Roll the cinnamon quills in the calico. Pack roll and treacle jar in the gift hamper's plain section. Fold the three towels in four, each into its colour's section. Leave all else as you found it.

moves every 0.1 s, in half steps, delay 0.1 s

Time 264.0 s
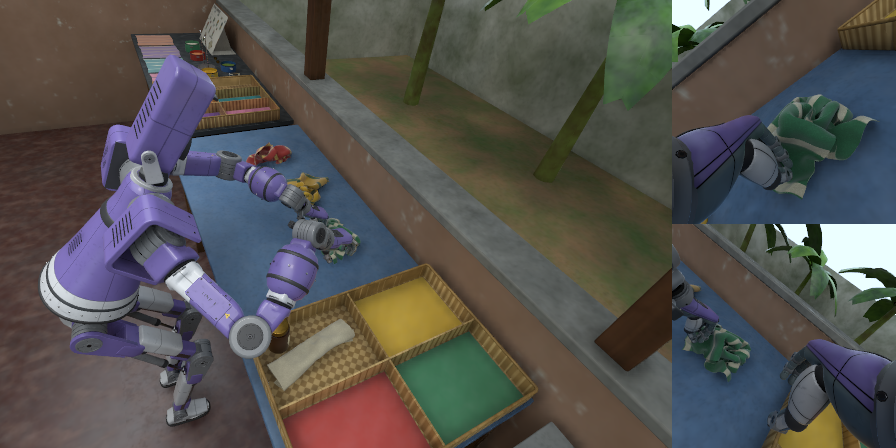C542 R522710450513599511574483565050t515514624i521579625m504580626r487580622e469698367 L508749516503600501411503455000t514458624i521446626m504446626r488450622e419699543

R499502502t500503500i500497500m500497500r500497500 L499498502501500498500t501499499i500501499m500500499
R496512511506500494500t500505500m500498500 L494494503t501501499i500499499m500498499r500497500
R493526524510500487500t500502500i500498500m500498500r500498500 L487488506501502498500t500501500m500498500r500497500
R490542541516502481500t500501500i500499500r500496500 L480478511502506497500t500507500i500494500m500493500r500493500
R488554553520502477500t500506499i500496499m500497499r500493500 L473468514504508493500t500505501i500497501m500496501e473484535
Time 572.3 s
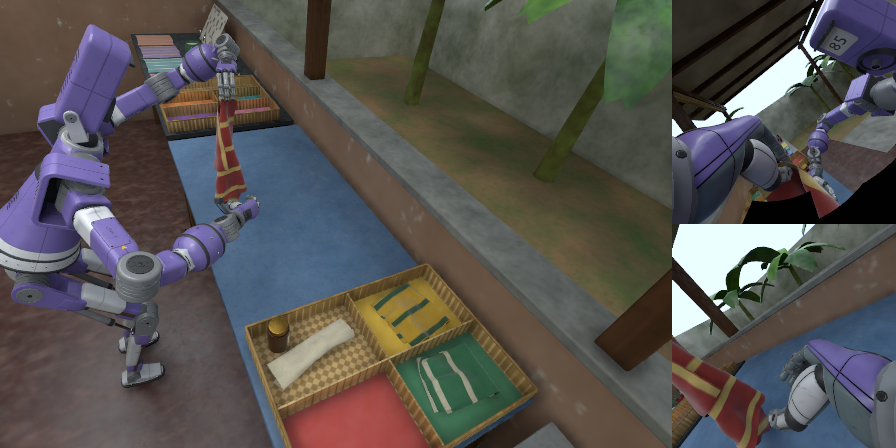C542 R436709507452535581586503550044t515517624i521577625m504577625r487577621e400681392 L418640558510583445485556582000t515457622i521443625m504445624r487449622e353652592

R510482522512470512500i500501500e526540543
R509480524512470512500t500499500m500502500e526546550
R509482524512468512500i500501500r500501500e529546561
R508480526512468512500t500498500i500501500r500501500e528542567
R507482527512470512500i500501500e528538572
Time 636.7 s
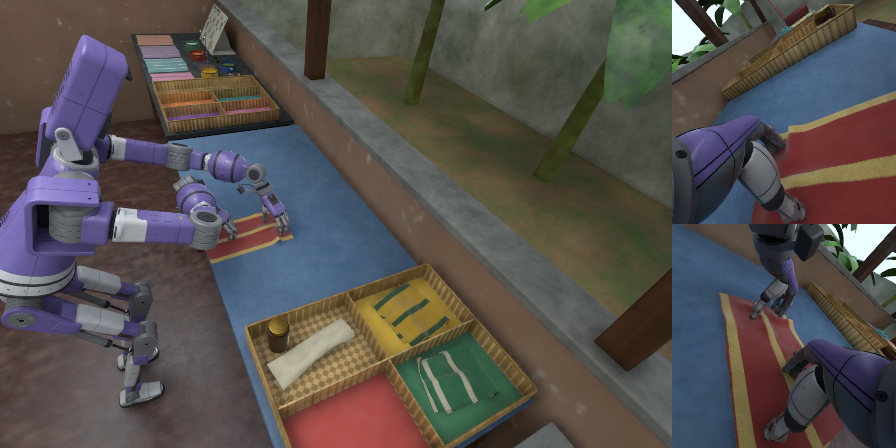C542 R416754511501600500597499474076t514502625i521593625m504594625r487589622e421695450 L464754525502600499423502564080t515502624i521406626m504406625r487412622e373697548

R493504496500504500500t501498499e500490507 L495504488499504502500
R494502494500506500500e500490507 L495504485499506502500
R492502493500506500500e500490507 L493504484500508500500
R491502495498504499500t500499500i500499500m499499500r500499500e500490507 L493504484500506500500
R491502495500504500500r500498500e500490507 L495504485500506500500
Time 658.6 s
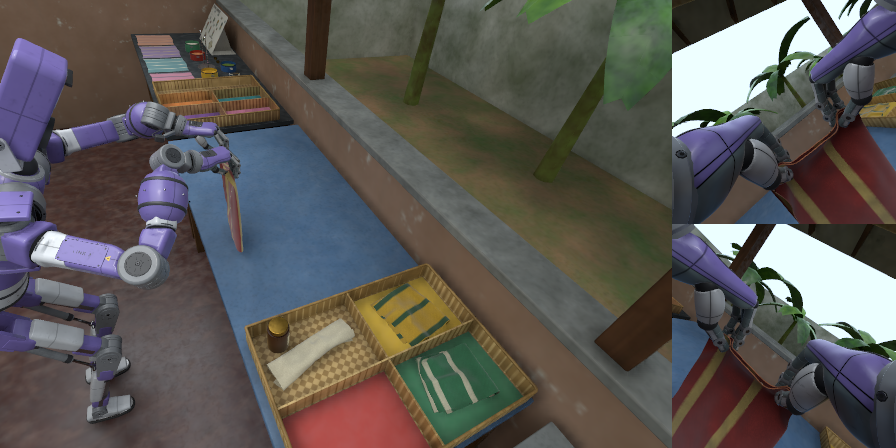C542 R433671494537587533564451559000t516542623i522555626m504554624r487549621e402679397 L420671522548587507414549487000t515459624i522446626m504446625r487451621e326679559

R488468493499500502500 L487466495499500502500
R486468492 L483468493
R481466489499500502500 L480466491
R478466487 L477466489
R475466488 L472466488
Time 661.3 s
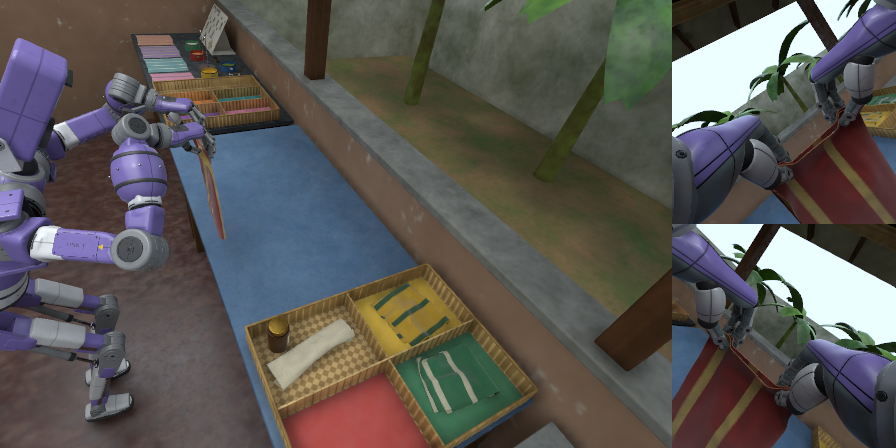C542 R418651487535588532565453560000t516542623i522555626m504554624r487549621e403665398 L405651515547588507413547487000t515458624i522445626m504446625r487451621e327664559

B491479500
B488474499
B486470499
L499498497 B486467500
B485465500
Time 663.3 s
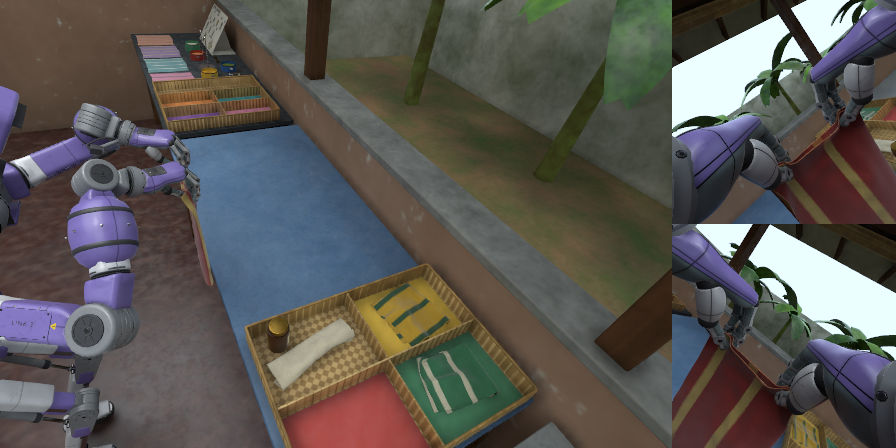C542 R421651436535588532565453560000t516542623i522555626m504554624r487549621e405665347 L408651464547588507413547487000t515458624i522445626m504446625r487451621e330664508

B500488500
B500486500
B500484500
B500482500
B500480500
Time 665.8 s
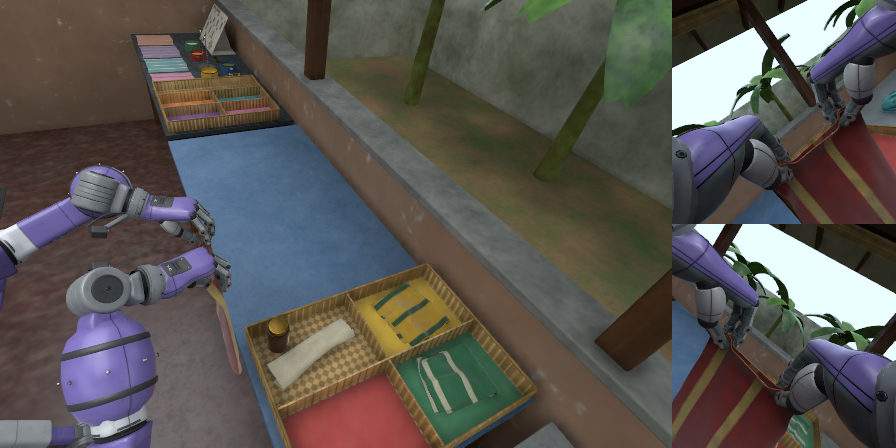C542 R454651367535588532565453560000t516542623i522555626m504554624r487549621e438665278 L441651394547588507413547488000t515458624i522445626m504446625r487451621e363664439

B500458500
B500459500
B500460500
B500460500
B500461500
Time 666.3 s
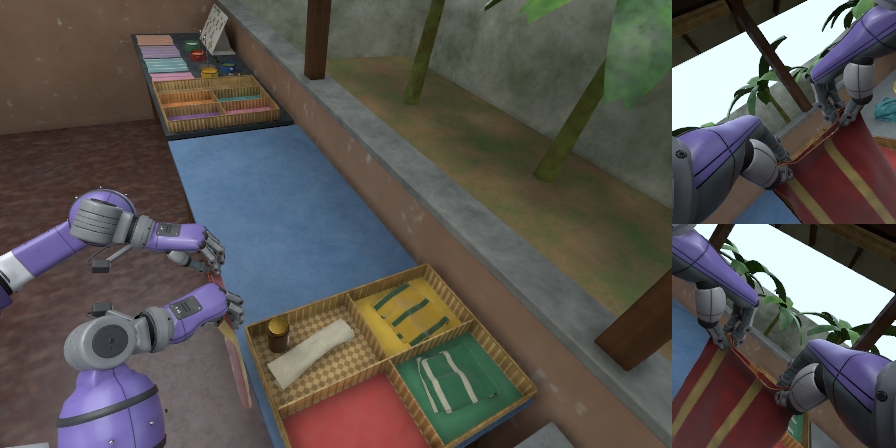C542 R463651347535588532565453560000t516542623i522555626m504554624r487549621e447665258 L450651374547588507413547487000t515458624i522445626m504446625r487451621e372664419

B500461500
B500462500
B500463500
B500464500
B500466500
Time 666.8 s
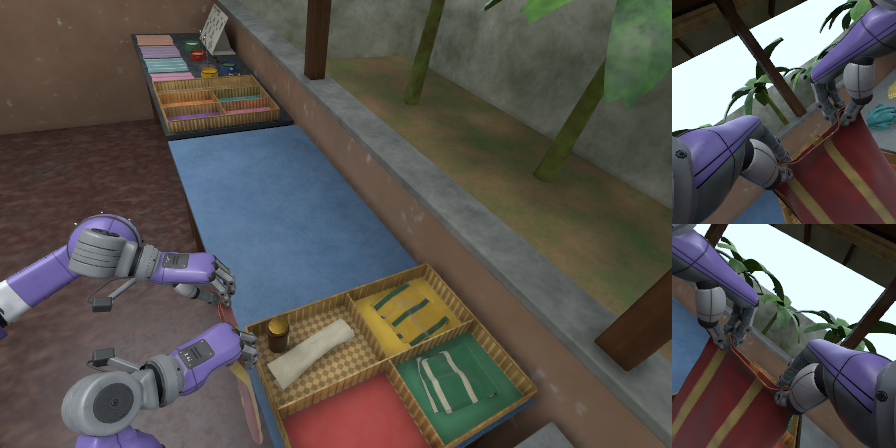C542 R472651328535588532565453560000t516542623i522555626m504554624r487549621e456665240 L459651356547588507413547488000t515458624i522445626m504446625r487451621e381664401

B500467500
B500468500
B500469500
B500471500
B500473501
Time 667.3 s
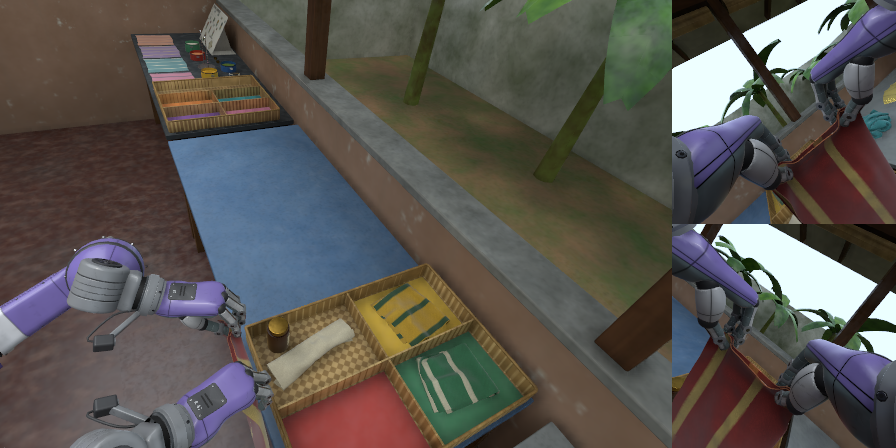C542 R480651313535588532565453560000t516542623i522555626m504554624r487549621e464665224 L467651340547588507413547488000t515458624i522445626m504446625r487451621e389664385

B500475500
B500476500
B500478500
B500480500
B500482500
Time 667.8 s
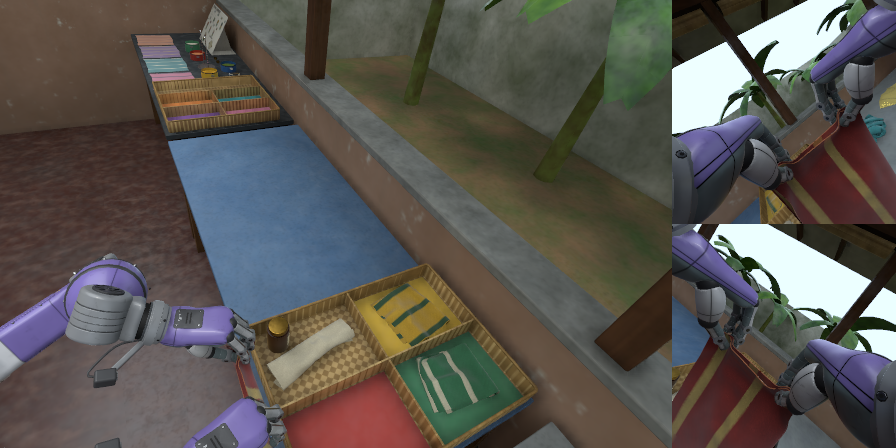C542 R485651300535588532565453560000t516542623i522555626m504554624r487549621e469665212 L473651328547588507413547487000t515458624i522445626m504446625r487451621e394664373

B500485500
B500487500
B500489500
B500491500
B500493500
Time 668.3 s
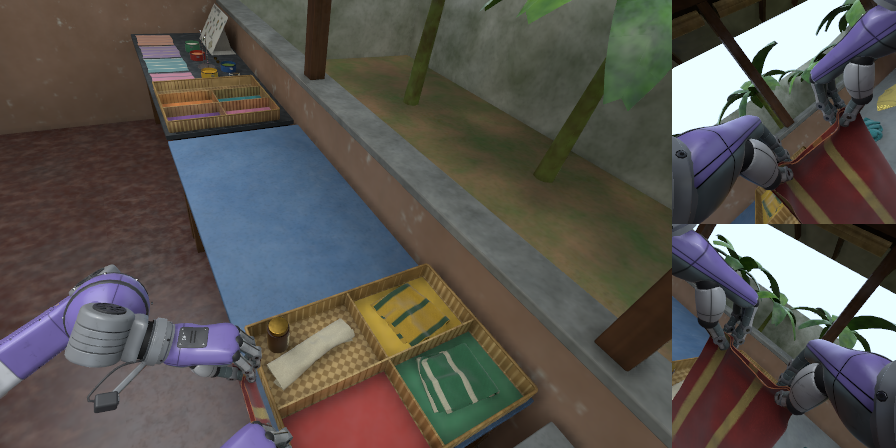C542 R489651293535588532565453560000t516542623i522555626m504554624r487549621e473665205 L476651321547588507413547487000t515458624i522445626m504446625r487451621e398664366

B500495500
hold
B504499500
B515500500
B531500500
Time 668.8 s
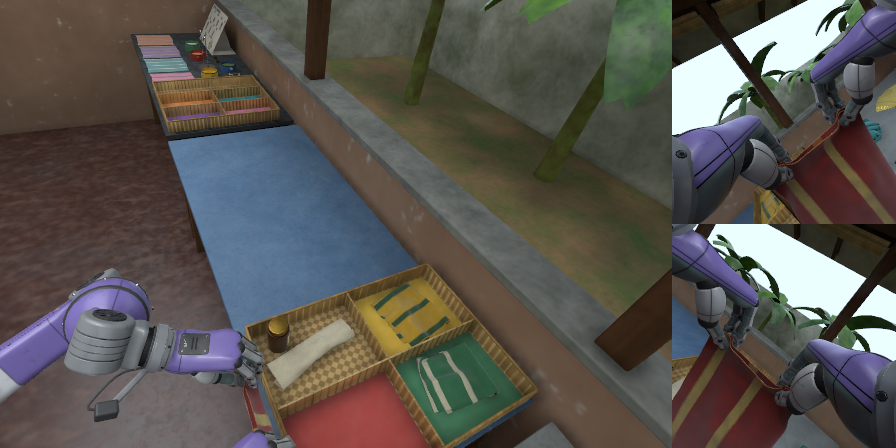C542 R490651292535588532565453560000t516542623i522555626m504554624r487549621e476665204 L477651319547588507413548487000t515458624i522445626m504446625r487451621e401664365

L509504505499500502500 B545500500
B555500500
B560500500
B559500500
B554500500
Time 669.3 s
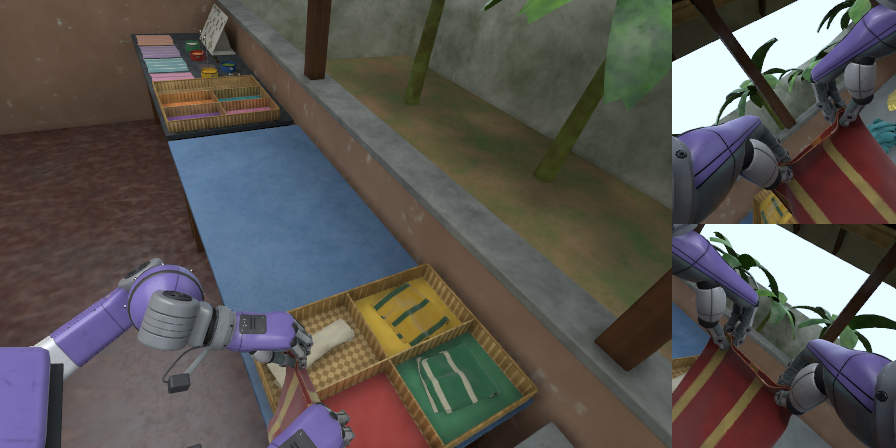C542 R512651302535588532565453560000t516542623i522555626m504554624r487549621e496665213 L499651330546588507413547487000t515458624i522445626m504446625r487451621e420664374

B544500500
B532500500
B517500500
hold
hold
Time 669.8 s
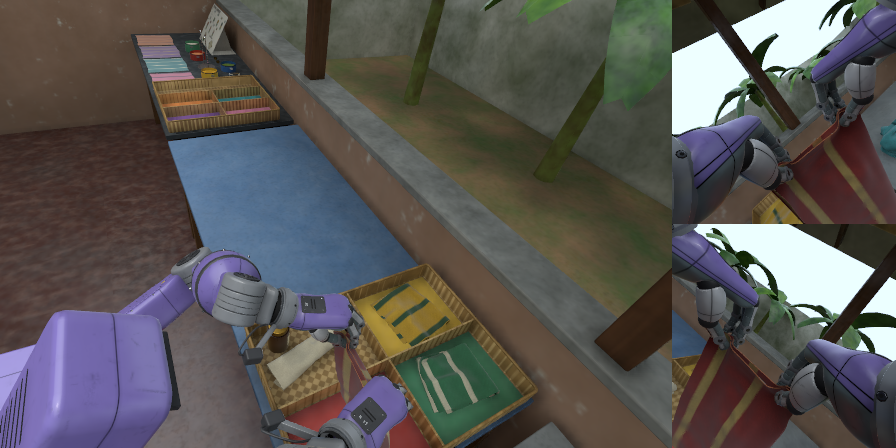C542 R532651312535588532565453560000t516542623i522555626m504554624r487549621e515665223 L519651339546588506412547487000t515458624i522445626m504446625r487451621e440664384

hold
hold
hold
hold
hold
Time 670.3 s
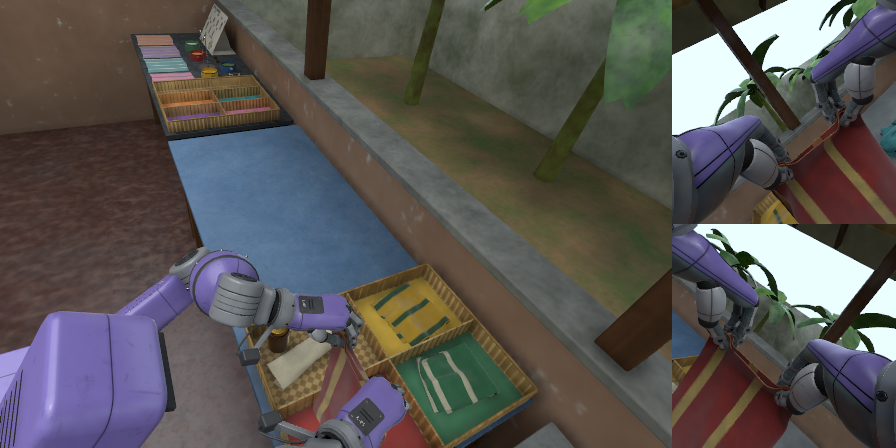C542 R530651311535588532565453560000t516542623i522555626m504554624r487549621e514665222 L518651339546588507413547487000t515458624i522445626m504446625r487451621e439664383

hold
hold
hold
R500500500 L500500500
hold
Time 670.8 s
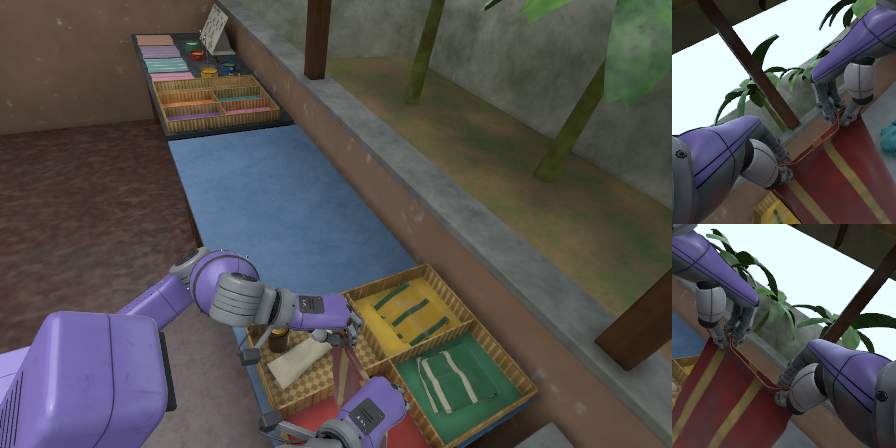C542 R530651311535588532565453560000t516542623i522555626m504554624r487549621e515665222 L518651339546588507413547487000t515458624i522445626m504446625r487451621e439664383

hold
hold
hold
hold
hold
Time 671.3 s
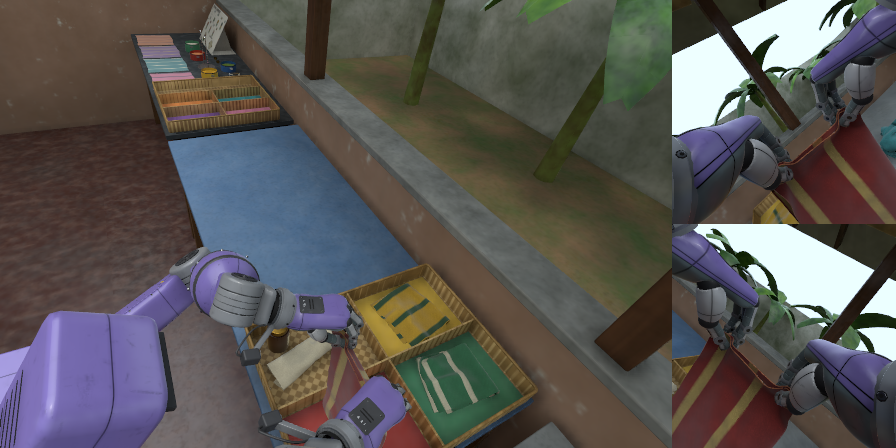C542 R530651311535588532565453560000t516542623i522555626m504554624r487549621e515665222 L518651339546588507413547487000t515458624i522445626m504446625r487451621e439664383

hold
hold
hold
hold
hold
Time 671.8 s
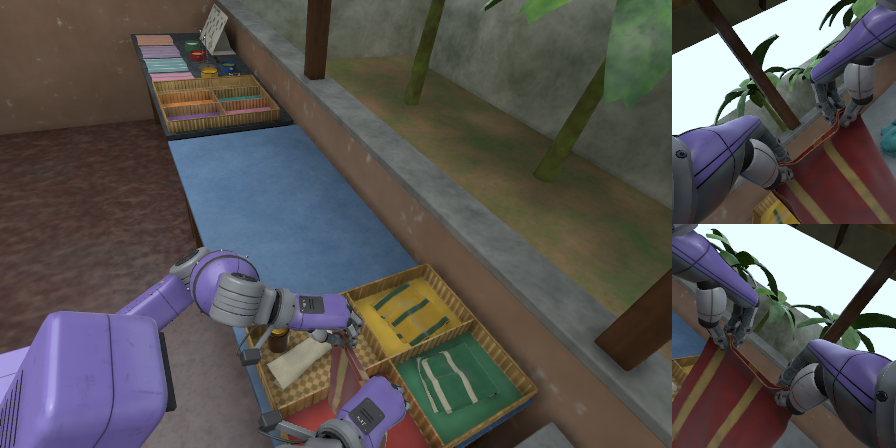C542 R530651311535588532565453560000t516542623i522555626m504554624r487549621e515665222 L518651339546588507413547487000t515458624i522445626m504446625r487451621e439664383

hold
hold
hold
hold
hold
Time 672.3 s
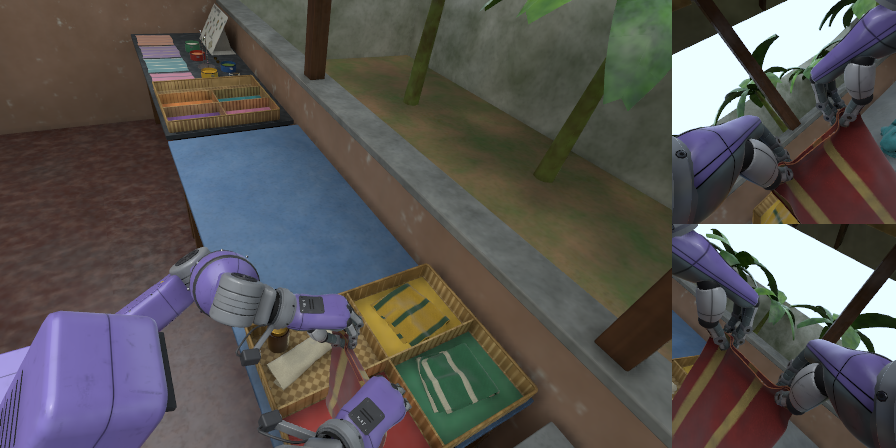C542 R530651311535588532565453560000t516542623i522555626m504554624r487549621e515665222 L518651339546588507413547487000t515458624i522445626m504446625r487451621e439664383

hold
hold
hold
hold
hold
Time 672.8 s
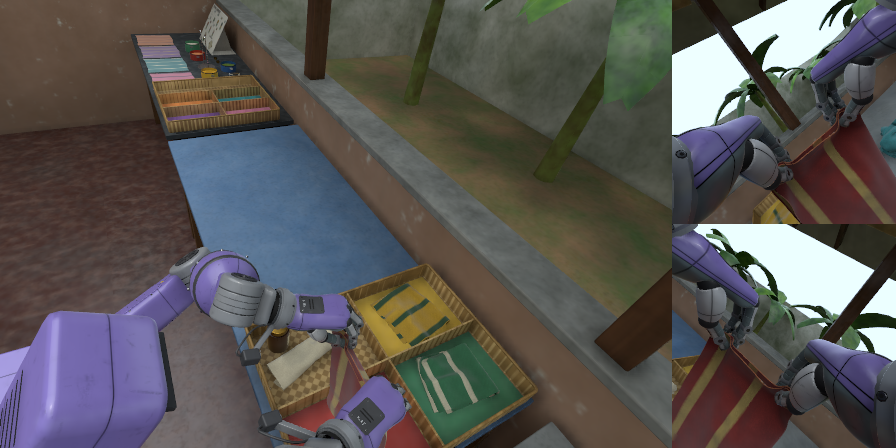C542 R530651311535588532565453560000t516542623i522555626m504554624r487549621e515665222 L518651339547588507413547487000t515458624i522445626m504446625r487451621e439664383

R497506501 L496506502
R494514503 L493514505
R491524507499500502500 L490522508499500502500
R490530508 L489528510
R491532507499500502500 L490534508501500503500
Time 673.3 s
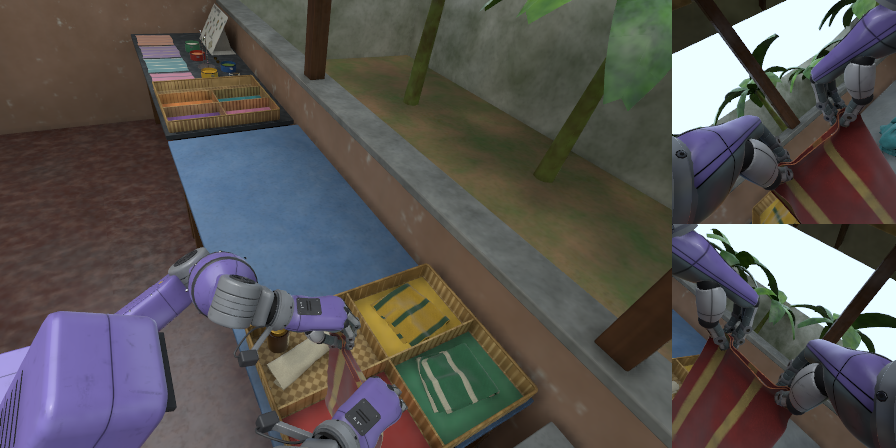C542 R529654312535588532565453560000t516542623i522555626m504554624r487549621e515666223 L516654339546588506412547487000t515458624i522445626m504446625r487451621e438666385

R493532505499500502500 L493534505
R497530501 L496532502
R500530500499500502500 L497530501499500502500
R501530498 L499530502
R501530498497500501500 L499532502
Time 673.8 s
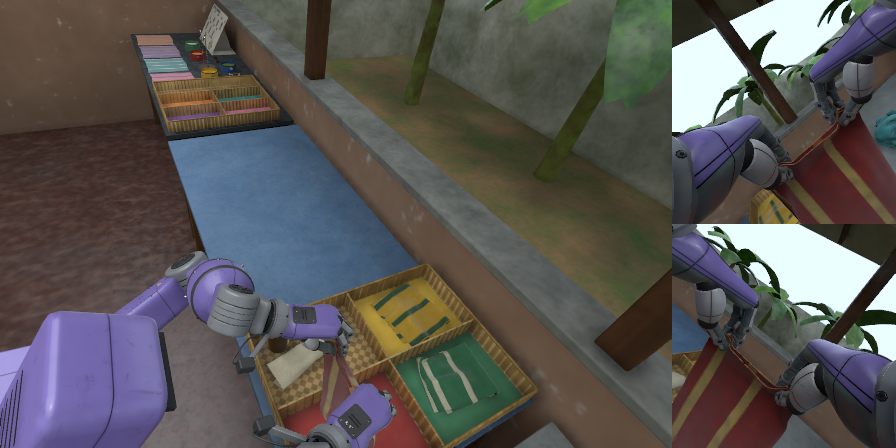C542 R528663313533589531566455560000t516542623i522555626m504554624r487549621e515672222 L515663341545589506412545487000t515458624i522445626m504446625r487451621e434672387

R500530500 L500530500501500503500
R500530500 L500528500
R501528498499500502500 L500528500
R501526498 L500528500
R504524500499500502500 L502526504499500502500
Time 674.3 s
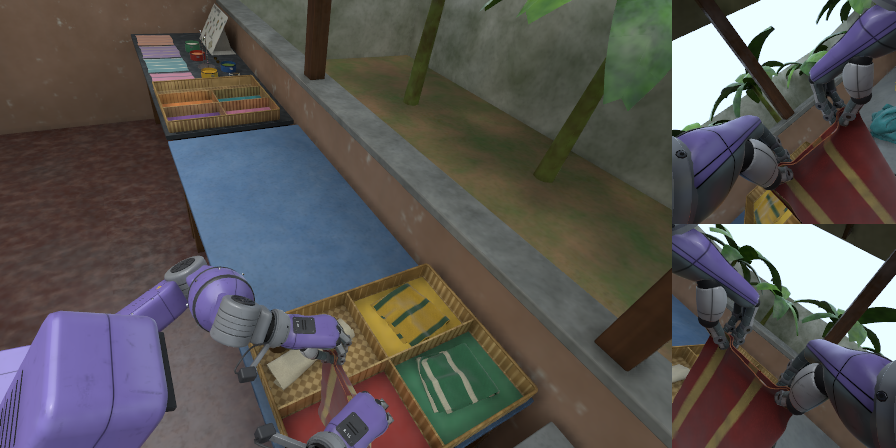C542 R528670313533590530566456561000t516542623i522555626m504554624r487549621e514676220 L515670341544590506411544487000t515458624i522445626m504446625r487451621e433676387

R508526502 L507524504
R511524504497502501500e499506497 L510522506501500503500
R515520506e498502499 L514520508501500503500e500502500
R518516508499500502500 L517518510
R521516508498500503500 L521514512499500502500
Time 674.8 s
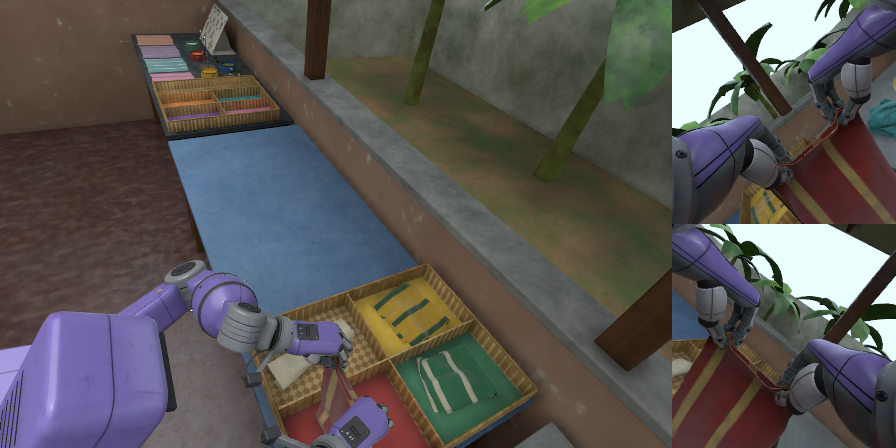C542 R530676314532590529567457561000t516542623i522555626m504554624r487549621e514678220 L517677341542590506410543487000t515459624i522445626m504446625r487451621e432679387

R526514511 L527514513500500504500
R531512514499500502500 L530512515
R533512515499500502500 L532512516
R533512515497500501500 L532512516499500502500
R535512516 L534514517
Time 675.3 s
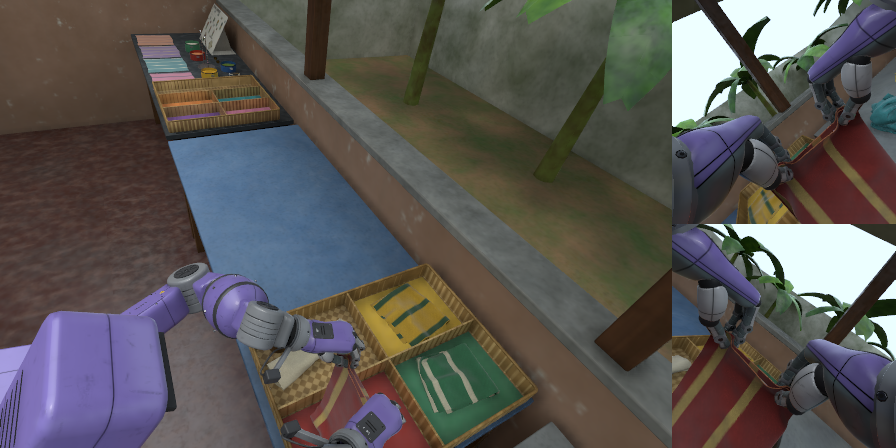C542 R537680317530592527568460562000t516542623i522555626m504554624r487549621e514680221 L524680345540591506410541487000t515459624i522445626m504446625r487451621e434681386

R533514515499500502500 L532516516501500503500
R531518514499500502500 L530518515
R530522513499500502500 L529520514499500502500
R530526513499500502500 L529526514
R531528514 L530530515501498503500
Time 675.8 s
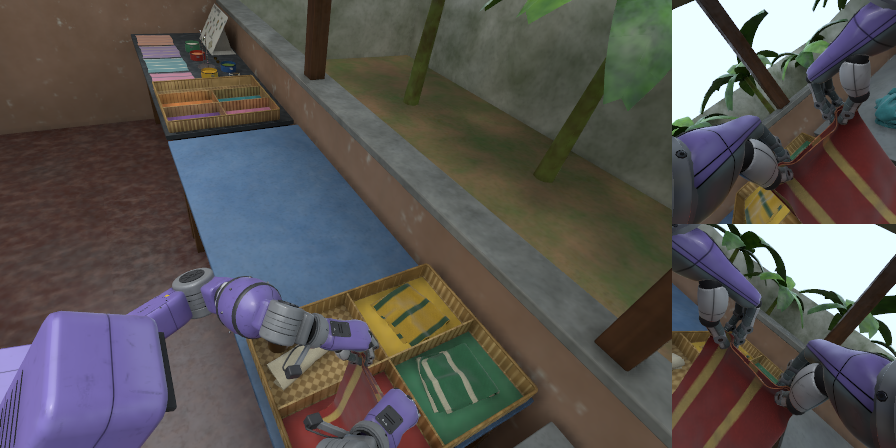C542 R546686321528592526568462562000t516542623i522555626m504554624r487549621e514683225 L533686349538592505408538487000t515459624i522445626m504446625r487451621e437683384

R530530513497500501500 L530532515e509504493
R530532513 L530532515501500503500
R530534513499500502500 L529532514
R531536514 L529536514499500502500
R531536514499500502500e499506509 L529536514
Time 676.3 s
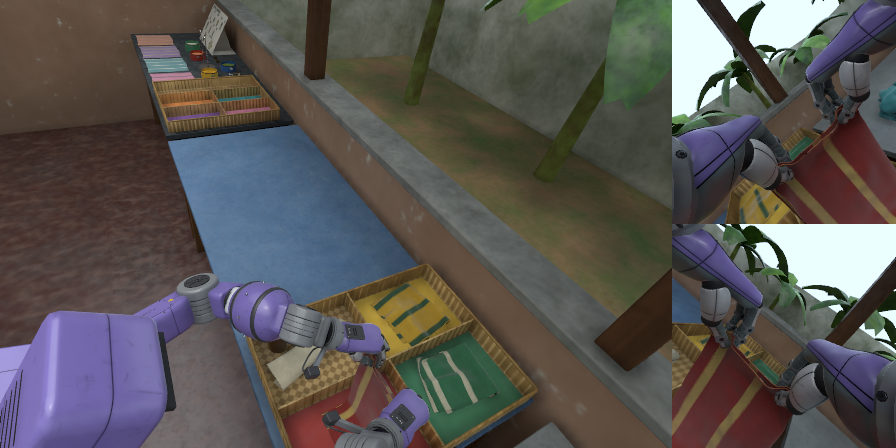C542 R552693325527593525569464563000t516542623i522555626m504554624r487549621e513685228 L540693352536593505408536487000t515459624i522445626m504446625r487451621e439685382

R530536513 L528536516499500502500
R528534512497500501500 L528534516
R528534512 L529534514501500503500
R531534514499502502500 L529534517
R534534513499502502500 L532534516
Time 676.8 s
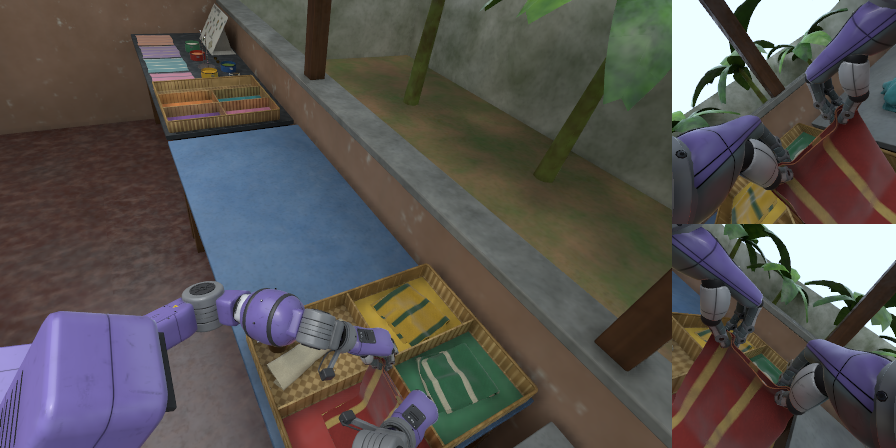C542 R561704329525594523569466564000t516542623i522555626m504554624r487549621e513688232 L548704356533594505407534486000t515459624i522445626m504446625r487451621e442689378

R536536514 L534536517499500502500
R536538514497500501500 L534536517501500503500
R536538514 L534536517
R534534513499500502500 L532538516501498503500
R530530513 L528534516
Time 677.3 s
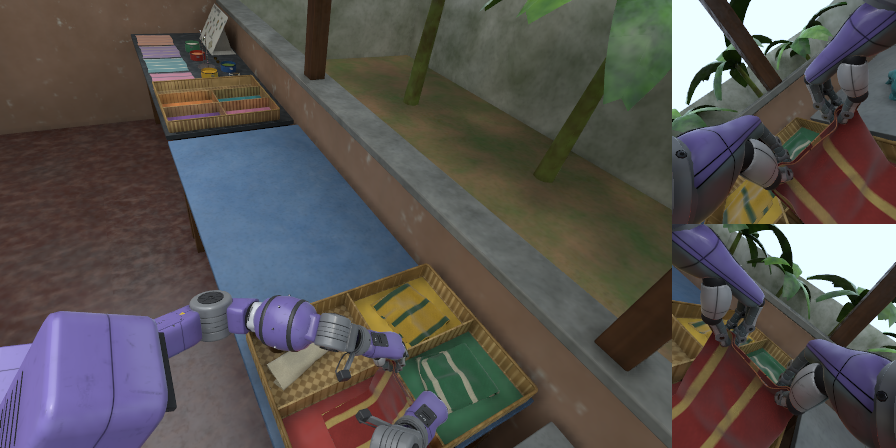C542 R569713332524595522570468564000t516542623i522555626m504554624r487549621e512690238 L556712360532595505406532487000t515459624i522445626m504446625r487451621e446690374

R526526511 L526528515
R518520508498500499500 L519520511500500500500
R513514505 L512512507
R508506502 L506506506
hold
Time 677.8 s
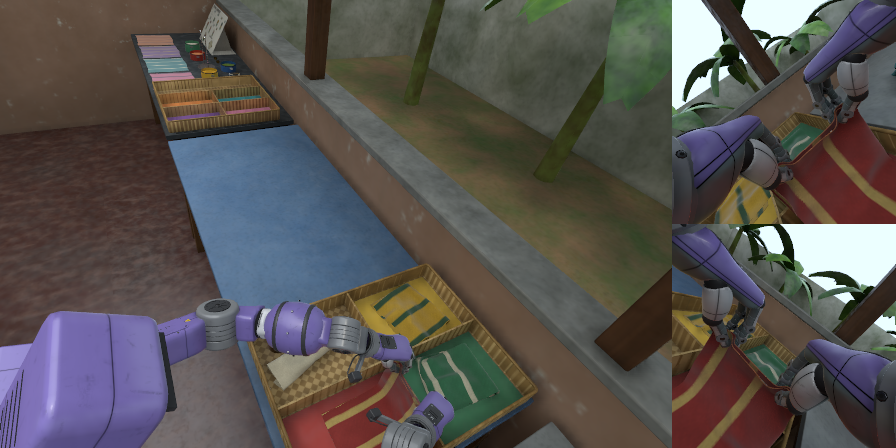C542 R574719335523595521570469564000t516542623i522555626m504554624r487549621e511691243 L561719363531595504406531486000t515459624i522445626m504446625r487451621e450691370

hold
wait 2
R496500495 L494500499
R489502491 L487500495
R479502488 L477502491e481502517
R471504486 L468504488
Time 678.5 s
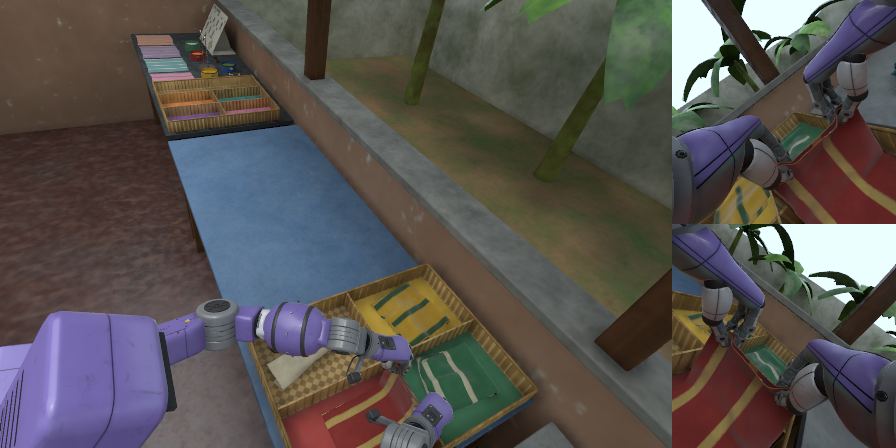C542 R573720335523595521570469564000t516542623i522555626m504554624r487549621e511692242 L560720362531595504406531486000t515459624i522445626m504446625r487451621e449692371

R464506482 L461508484501500498500
R459510478503500499500e499514458 L457510482
R462508478 L459508483
R462512478 L462510482500500500500
R464512482 L465512484
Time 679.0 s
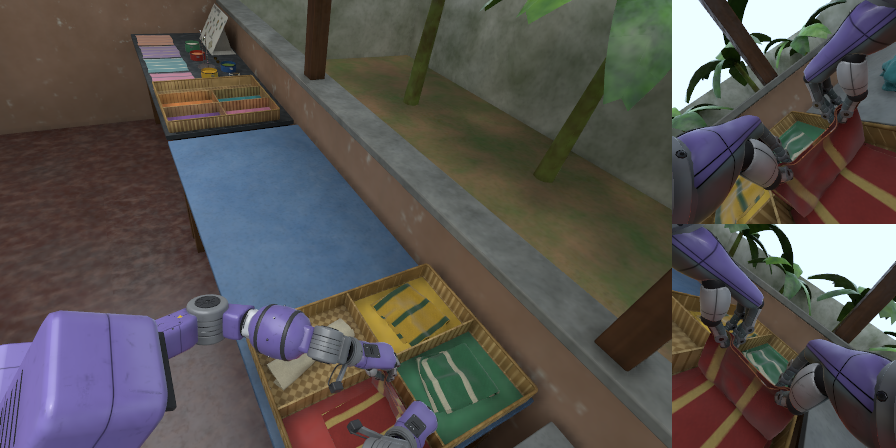C542 R564721330524594522570467564000t516542623i522555626m504554624r487549621e511695233 L551721358532595505406532486000t515458624i522445626m504446625r487451621e442696376

R466514483500500500500 L465514484500500500500
R466518483501500498500 L462518485499500497500
R466522483 L464520486
R468522484 L466522487
R468522484 L467524485e476510509
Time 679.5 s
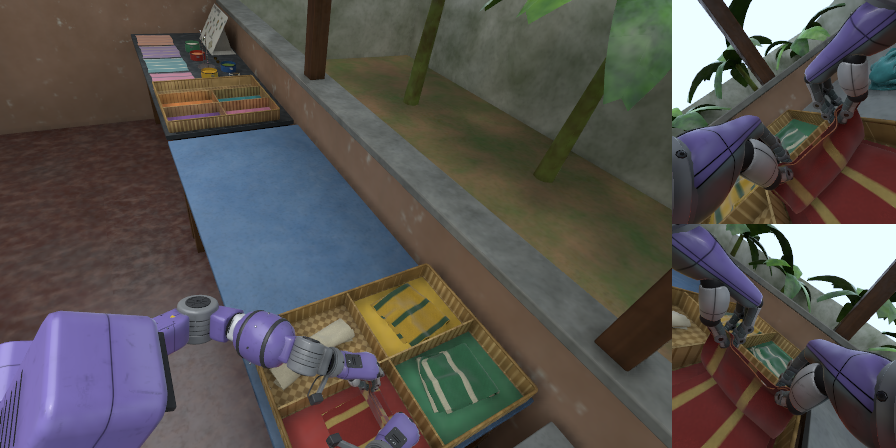C542 R554726325525594523569466564000t516542623i522555626m504554624r487549621e508701225 L541726353534594505407534486000t515458624i522445626m504446625r487451621e433702379

R470524485 L470524487
R474524485 L474522489500500500500
R476524486500500500500 L476522490
R479522488 L477524489
R479522488 L478524490
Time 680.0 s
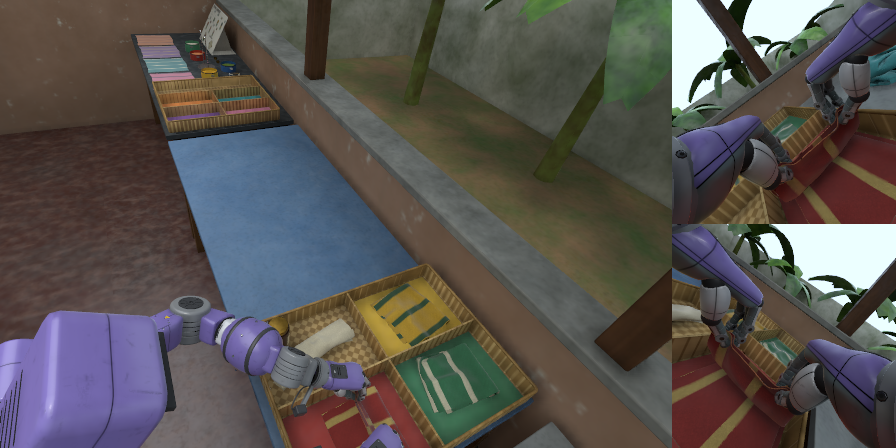C542 R546732322525594523569466564000t516542623i522555626m504554624r487549621e505705220 L533732349534594505407534486000t515458624i522445626m504446625r487451621e428705380

R481524489 L479524492
R482522492e494508490 L483522493
R485520494e496506491 L485520494
R490514494e495506493 L489516496
R493510496e496504495 L492510498
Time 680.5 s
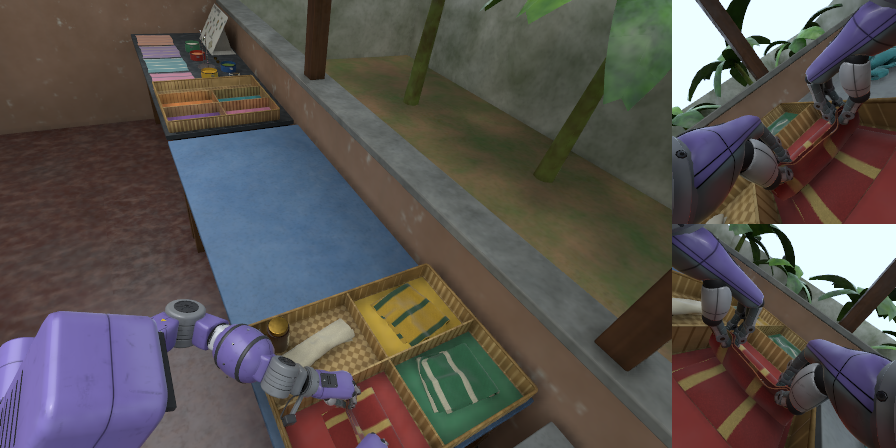C542 R542738320525594523569466564000t516542623i522555626m504554624r487549621e504708218 L529737347534594505407534486000t515458624i522445626m504446625r487451621e425708380

hold
L498502499
R501502498
hold
hold
R498504496 L497504498
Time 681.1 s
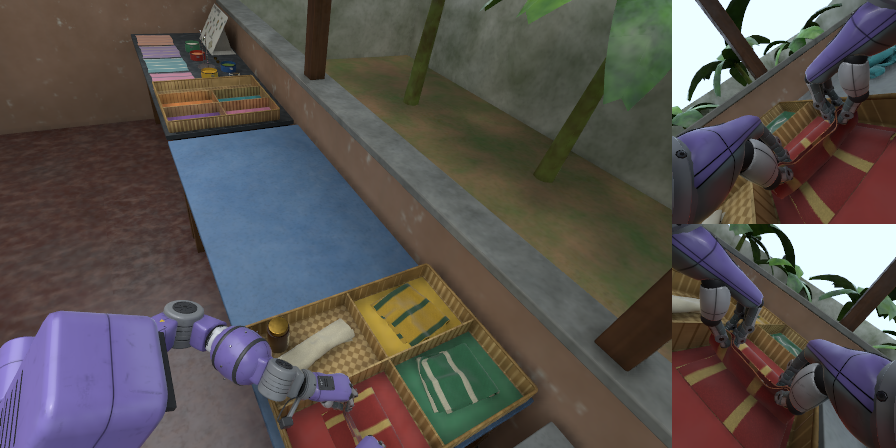C542 R541739319525594523569466564000t516542623i522555626m504554624r487549621e503708217 L528739347534594505407534486000t515458624i522445626m504446625r487451621e424709380

R492508493500502500500 L491508495
R489514491 L486514492500502500500
R485518489500502500500 L484518488
R484520488500502500500 L482520487500502500500
R485518489 L483520490
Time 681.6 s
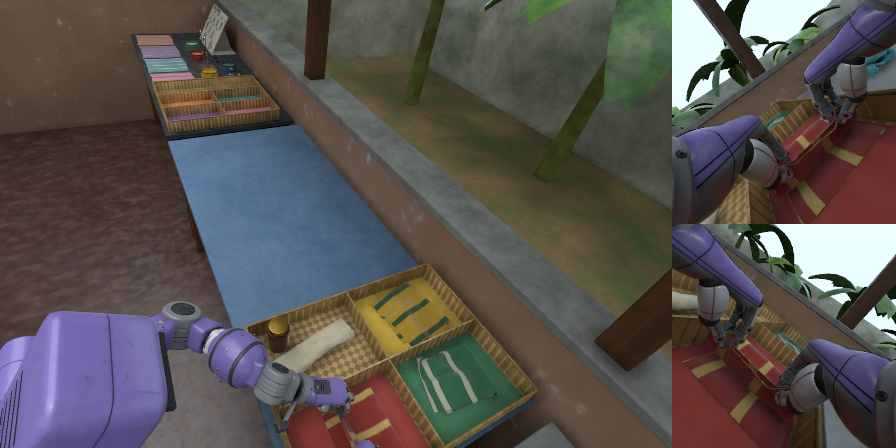C542 R539742317525594523570466563000t516542623i522555626m504554624r487549621e502710215 L525742345534594504407534487000t515458624i522445626m504446625r487451621e422710380

R488514493 L485516494500502500500
R490516494 L487514495
R492514493 L489514496502502501500
R494514494 L491514495
R496510495 L495510497500502500500
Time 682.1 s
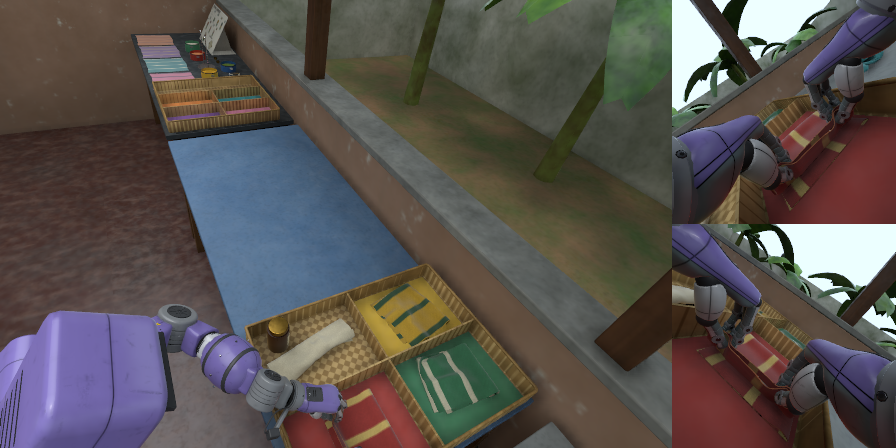C542 R535746315525594523570466562000t516542623i522555626m504554624r487549621e499713213 L522746342534594504407534489000t515458624i522445626m504446625r487451621e419713379

R498508496 L496508500
L497504501
hold
hold
R500500500t501514495i499489496r500501500 Lt502484493i498512495
Rt500507498i499494498m500499500r500504500 Lt501492497i499506497m500501499r500496500
